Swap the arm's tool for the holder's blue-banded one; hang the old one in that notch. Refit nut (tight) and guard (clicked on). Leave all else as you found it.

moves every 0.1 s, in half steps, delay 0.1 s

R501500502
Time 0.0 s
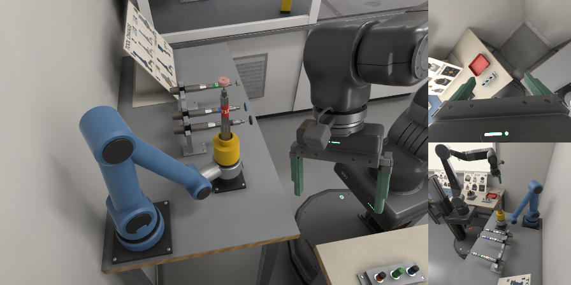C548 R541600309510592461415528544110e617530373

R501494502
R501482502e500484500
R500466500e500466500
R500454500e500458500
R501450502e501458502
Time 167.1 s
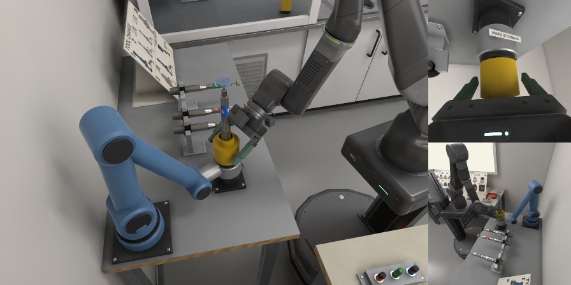C548 R493649376434557451559500419099e559530391

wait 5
R503498501
hold
hold
hold
R520496511
R537492523
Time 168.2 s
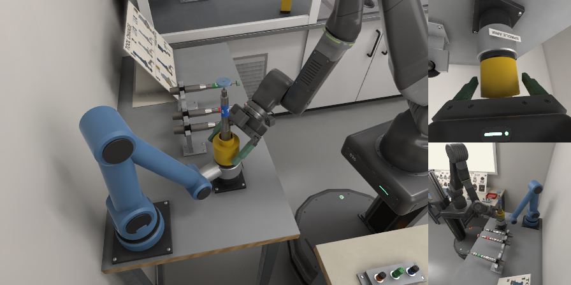C548 R493648377434557451559500419099e560529393

R555482538
R565472546
R564450544
R555432538
R543434529
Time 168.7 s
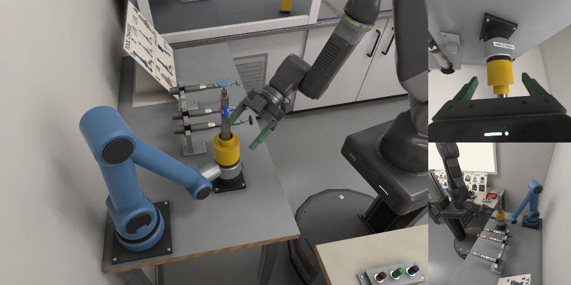C548 R507642387434557451559500419099e572523399

R530450519
R513474508
hold
hold
hold
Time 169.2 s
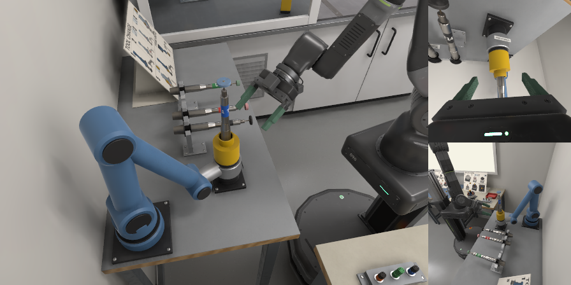C548 R513631392434557451559500419099e586516400

R502498499
hold
hold
hold
hold
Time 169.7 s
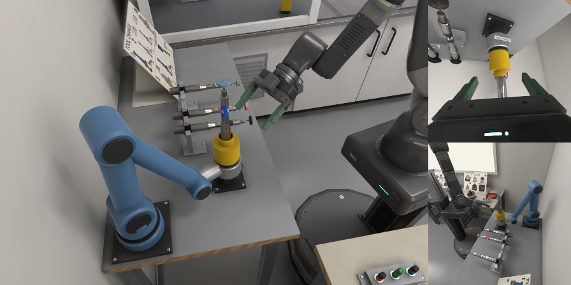C548 R513631392434557451559499419099e586516400

hold
hold
hold
hold
hold
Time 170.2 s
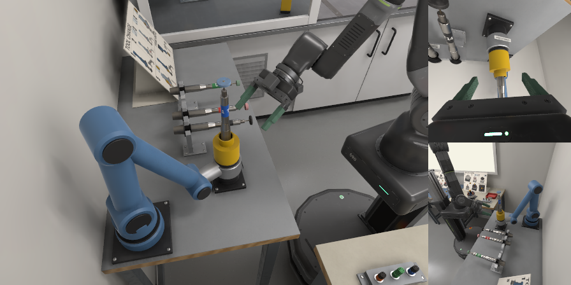C548 R513631392434557451559499419099e586516400

done
